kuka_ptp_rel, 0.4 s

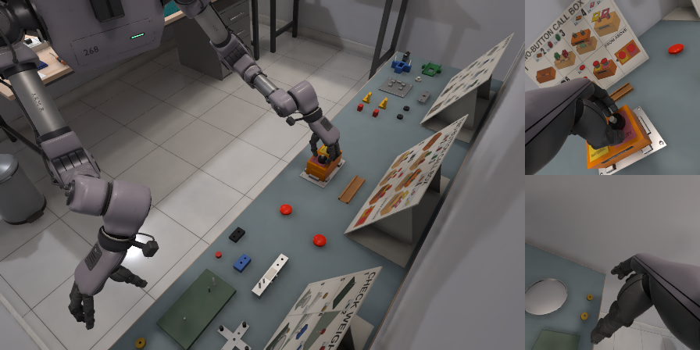R joints 28 1 97 140 111 -110, 562 -289 1039, 11 -1 -99, 5 -100 2, 96, tips 15 -12 123, 26 105 124, 5 106 125, -16 106 122, -40 102 103. L joints -13 31 103 14 -54 28, 424 448 889, 0 -2 -100, -96 -27 0, 35, tips 15 -22 125, 23 -72 125, 5 -72 125, -11 -40 65, -27 -38 59. Torso joints 576. Base. Camera 988 -228 1720, -55 41 -73, 62 79 -2

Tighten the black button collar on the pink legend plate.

L: PTP_REL {A1 11.17, A2 -14.30, A3 -8.99, A4 -29.45, A5 -24.01, A6 39.94}
L: GRIP(34.6)
L: SET_little({little_x -0.1, little_y 0.2, little_z 1.0})
